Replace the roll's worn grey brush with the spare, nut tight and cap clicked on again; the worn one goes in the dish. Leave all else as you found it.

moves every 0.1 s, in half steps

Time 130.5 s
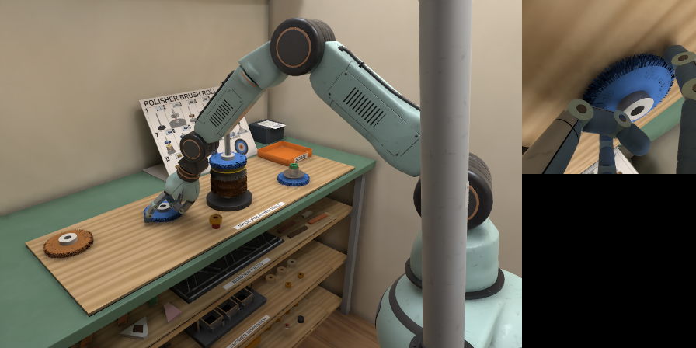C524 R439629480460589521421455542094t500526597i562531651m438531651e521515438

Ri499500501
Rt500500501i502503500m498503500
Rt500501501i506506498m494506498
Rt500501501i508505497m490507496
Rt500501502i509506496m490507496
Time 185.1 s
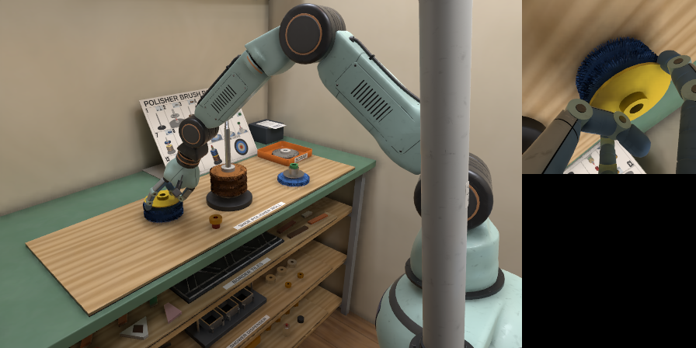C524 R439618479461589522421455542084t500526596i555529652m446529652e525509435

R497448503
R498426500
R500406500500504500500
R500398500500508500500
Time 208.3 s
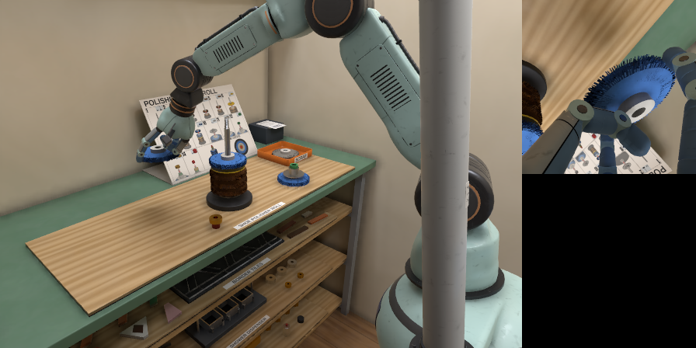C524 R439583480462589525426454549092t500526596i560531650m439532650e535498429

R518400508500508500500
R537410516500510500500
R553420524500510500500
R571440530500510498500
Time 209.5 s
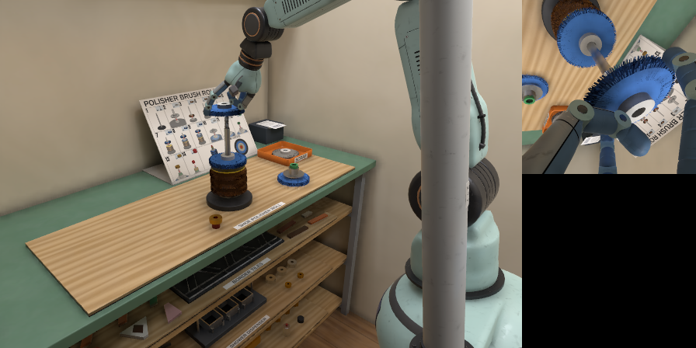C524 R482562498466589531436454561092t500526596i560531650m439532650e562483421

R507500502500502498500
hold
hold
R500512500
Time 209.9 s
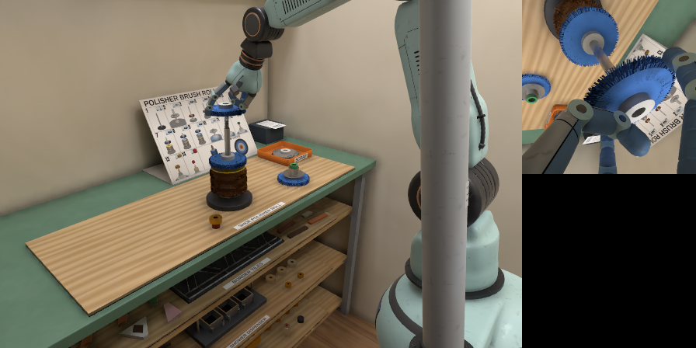C524 R482562498467589531435455561092t500526596i560531650m439532650e563483421

R500526500
R498532500
R498532500
R500530500
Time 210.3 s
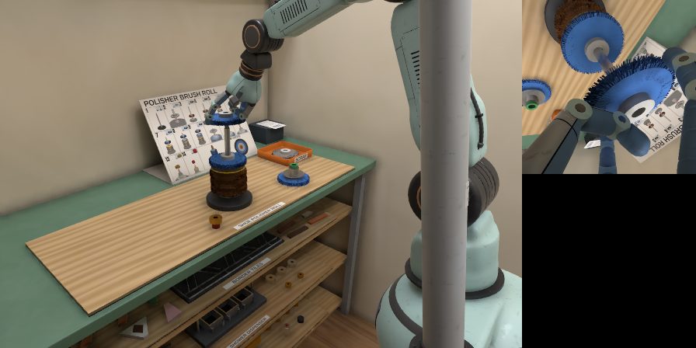C524 R482569499468589531435455562092t500526596i560531650m439532650e561484422

R500530500
R502534500
R500540500
R500558500
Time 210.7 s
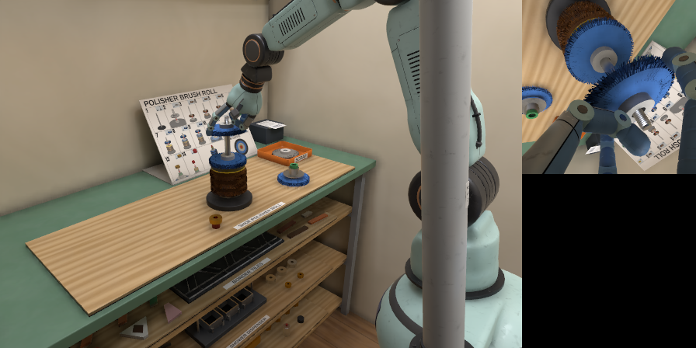C524 R482577499468589531435455562091t500526596i560530650m439532650e559485424

R500572500
R500568500
R500554500
R500536498
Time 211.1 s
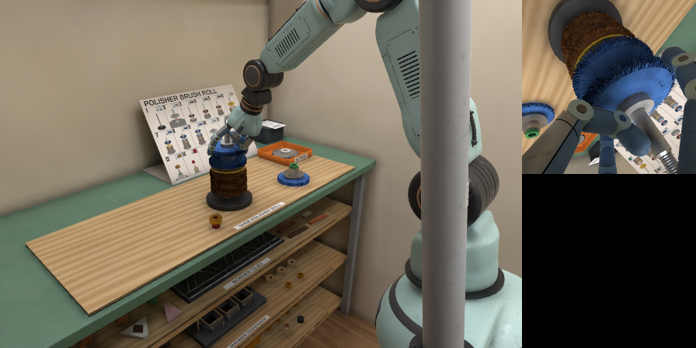C524 R482590499468589531435455562091t500526596i559530650m440531650e555488428

R500524498
R500512500
hold
hold
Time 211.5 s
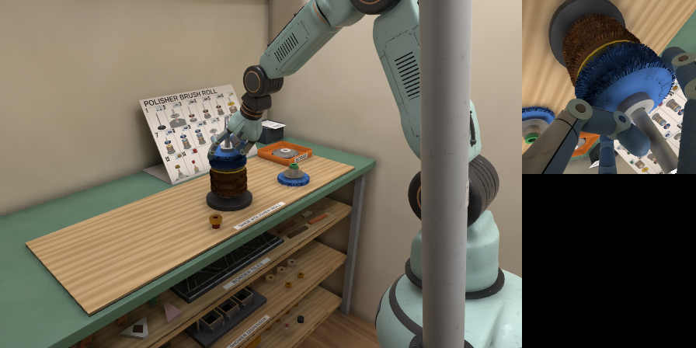C524 R482593499468589531435455562091t500526596i559530650m439531650e554488429

Rt500501502i501501501m500500501
Ri500500501
Ri498499502m502499502
Rt500499498i498499501
Ri499500502m503501502
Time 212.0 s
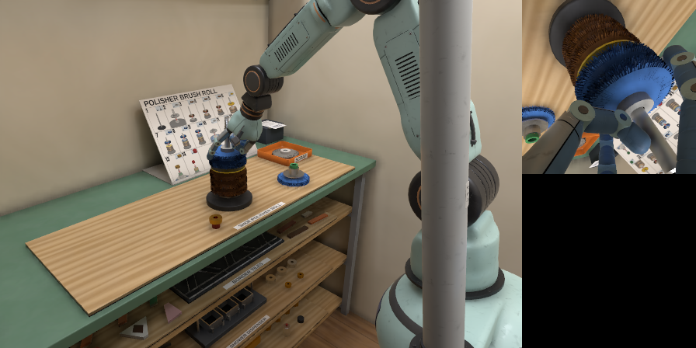C524 R482592499468589531435455562094t500527598i561531651m437532651e554488429

Ri501502500m501503500
Ri504504499m497505499
Ri510507496m492507497
Ri509505497m490506496
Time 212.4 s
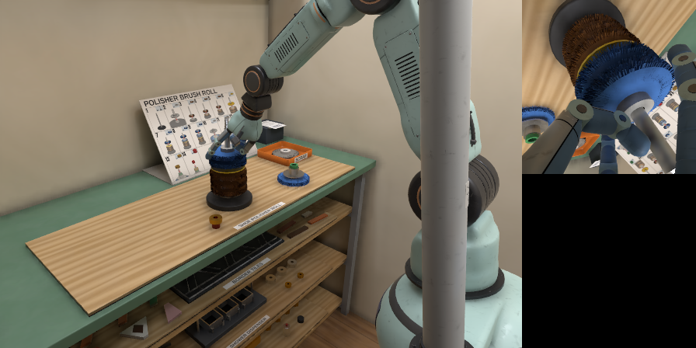C524 R482593499468589531435455562098t500526596i564534651m436536651e554488429

Rt500500501i507505496m492504496
Rt500501501i504504497m495503497
Rt500501501i504505497m496503497
R500498500t500502504i501503498m500501499
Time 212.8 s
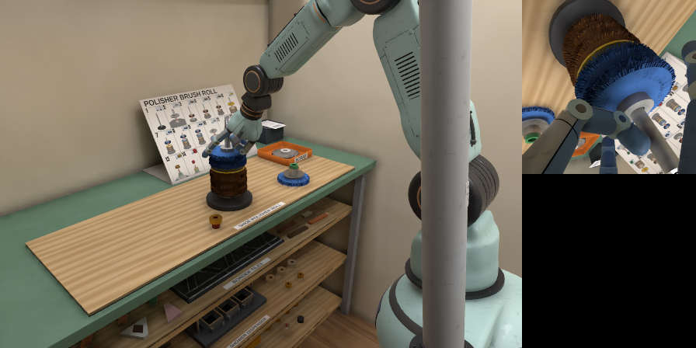C524 R482593499468589531435455562113t500527597i573540647m426541647e554488429

R500484500t500501504
R500466500t500501504
R500442500
R500422500t500500499
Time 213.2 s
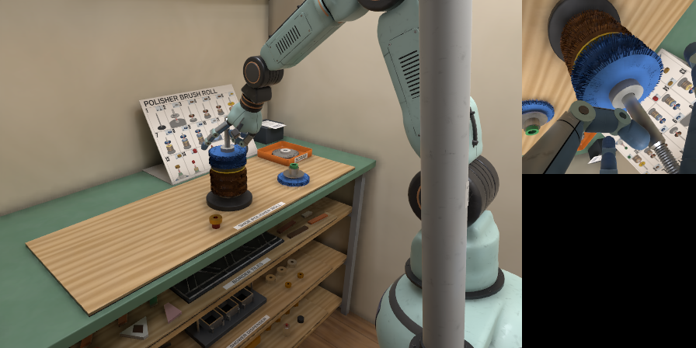C524 R482587499468589531435455562114t500528602i573542646m427542646e556487427

R500412500t500500498
R500408500
R500412502
R500418502
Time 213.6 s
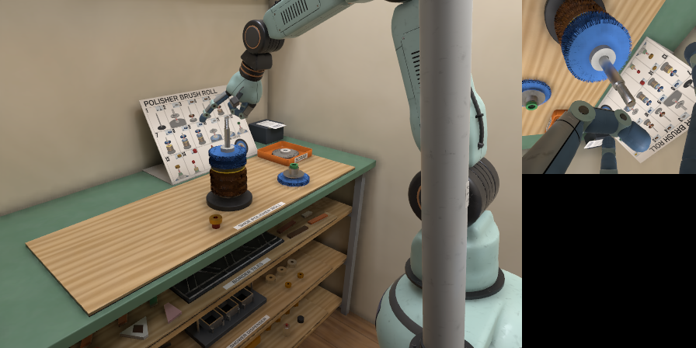C524 R482566499467589531435455561115t500528600i573542646m427542646e562483422

R498438500
R498458500
R500480500t500500501
hold
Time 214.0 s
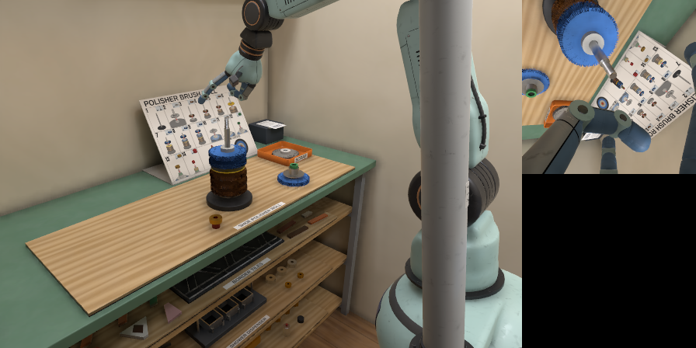C524 R482556499467589531435455561115t500528600i573542646m427542646e563483420

Rt500500502
hold
R501500504t500490516i482490503m518490502
R516500515498502499500t500457539i481489501m519489500
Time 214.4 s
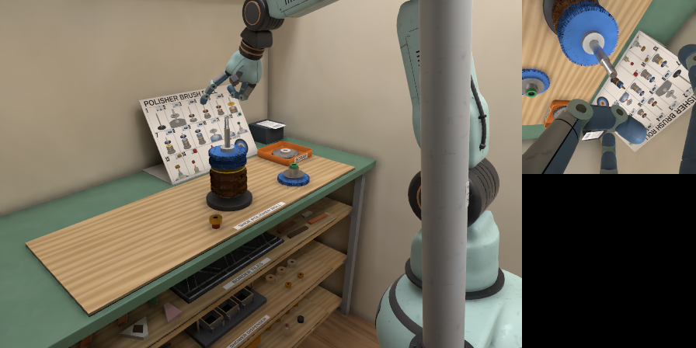C524 R483556499468589531435455562095t500522612i563537648m437536648e563483420

R534500531495506497500t500416541i489494499m510495499
R553500551492510494500t500426526i499500498
R569500566491512490500t500453506
R579502572489512490500t500479498
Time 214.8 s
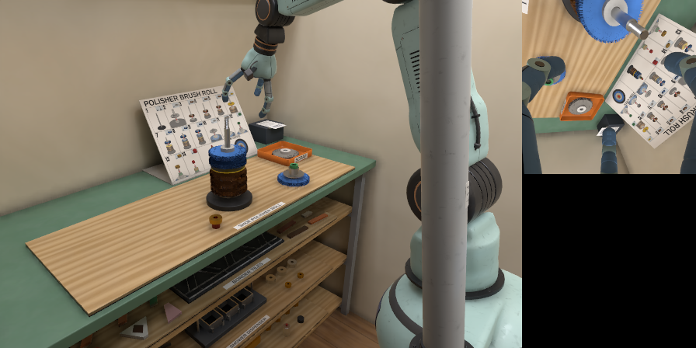C524 R495556511475593528438462569112t500441649i558534646m442534647e562484424

R579506574489514490500t500489498i501500500
R577516572489516488500
R575528571487516489500
R571546565485516489500
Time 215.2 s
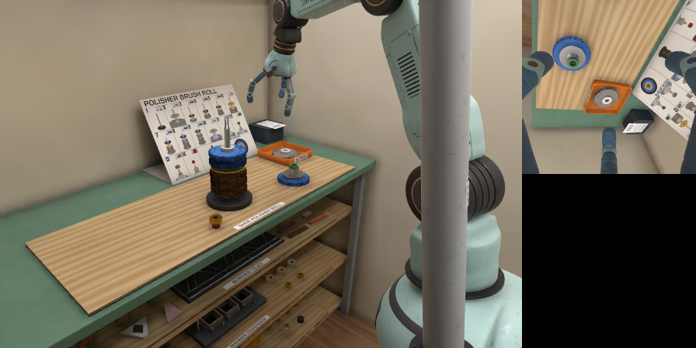C524 R512560526484597521444474578118t500433647i558534646m442534647e561488435

R563562557485516489500
R550578548487516489500
R540590540487516491500
R532598531487516491500
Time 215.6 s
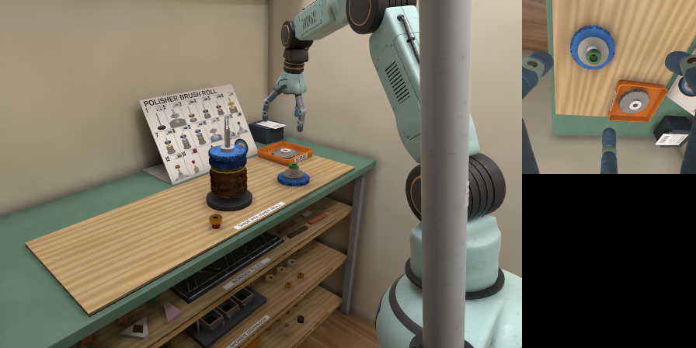C524 R522578536493599511452487587118t500433647i558534646m442534647e558497449

R526600525488514493500
R521602520488514493500
R518598516488512495500
R513576513491510496500
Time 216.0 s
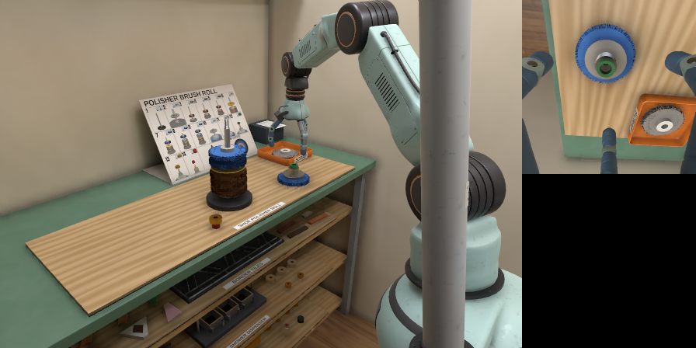C524 R527600540499600502460498592118t500433647i558534646m442534647e555507461

R511552510493506498500
R505526505498504499500
hold
R500500498
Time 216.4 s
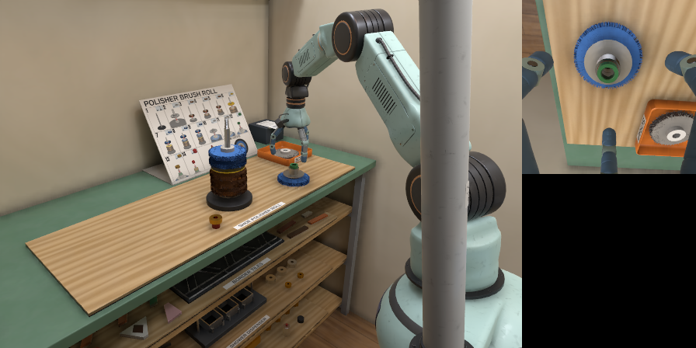C524 R528604541500600500463500593118t500433647i558534646m442534647e555512465

hold
R500502500
R500516500
R500534498
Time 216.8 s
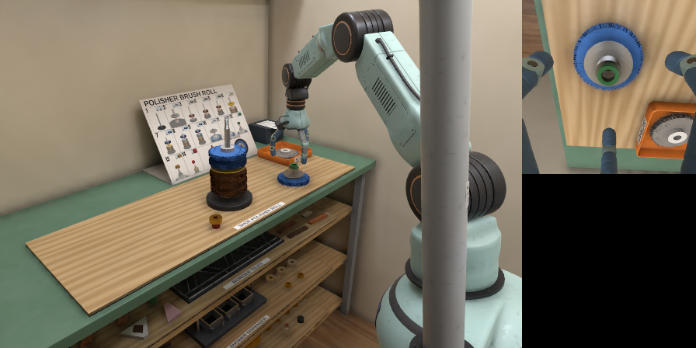C524 R528606541500600500463500593118t500433647i558534646m442534647e555512465

R500554498
R500568500
R500570500
R500560500
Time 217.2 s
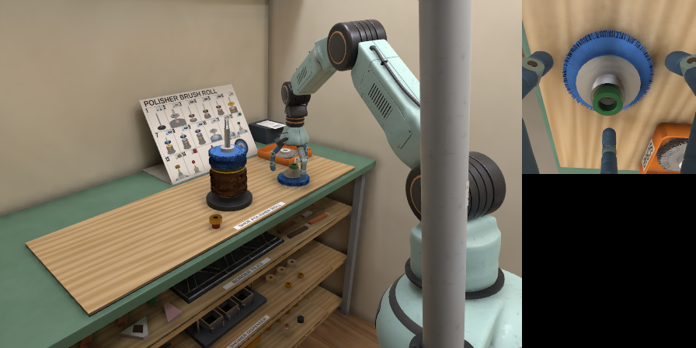C524 R528621541500600500463500593118t500433647i558534646m442534647e553517468

R501546498
R500530500
R500514500
hold
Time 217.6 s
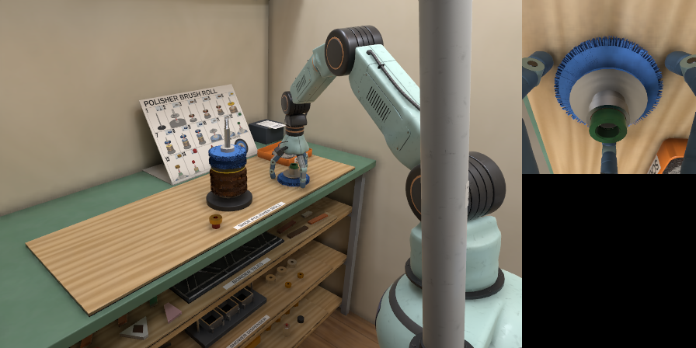C524 R528627541500600500463500593118t500433647i558534646m442534647e552520470

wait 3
Rt500506499i495497500m504497500
hold
Rt500505500i495497500m504497500
Ri495497500m504498500
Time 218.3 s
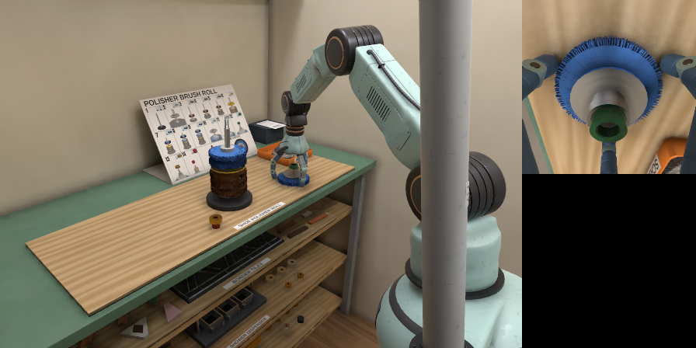C524 R528626541500600500463500593108t500439646i554531646m446531647e552520470

Ri495497500m505498500
Rt500501500i499500500m505498500
Rt500503500m501500500
Rt500504500
Ri492495501m507496501
Rt500512500i480488499m519488499
Rt500521499i469482496m530482496
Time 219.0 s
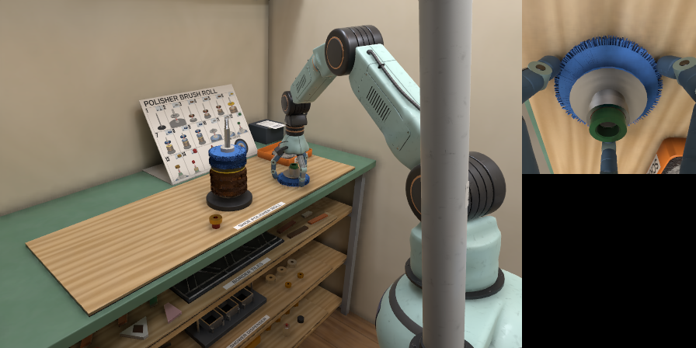C524 R528626541500600500463500593101t500441647i551529646m449529647e552520470

R500492500t500524498i468482495m532482495
R500478500
R500450500
R500424498500498500500
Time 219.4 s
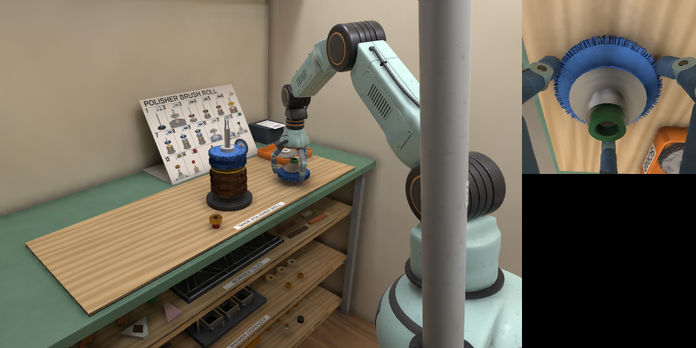C524 R528621541500600500463500593100t500441647i550529646m450528647e553517469

R493404496500496500500
R487396491500492500500
R483394488500490500500
R480392486498488500500
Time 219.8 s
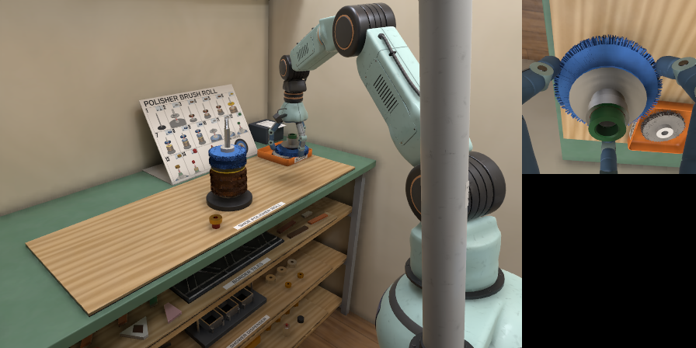C524 R525597539500600501457499590100t500441647i550529646m450528647e554509462

R478394487498488499500
R476394487500488498500
R473400482500486500500
R463404474500486500500
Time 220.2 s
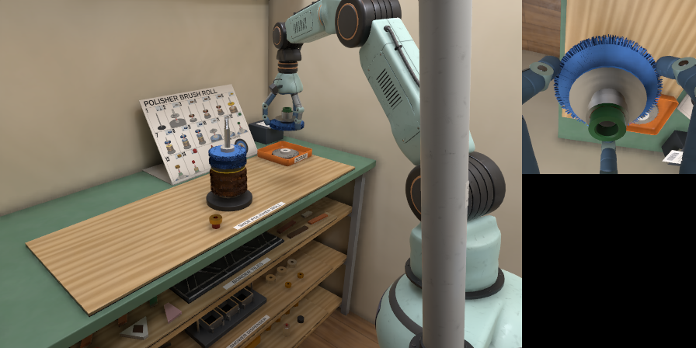C524 R520575535500600501448499585100t500441647i550529646m450528647e555504456

R451412467498486500500
R438424457498484500500
R428440449500484500500
R420460443500486500500
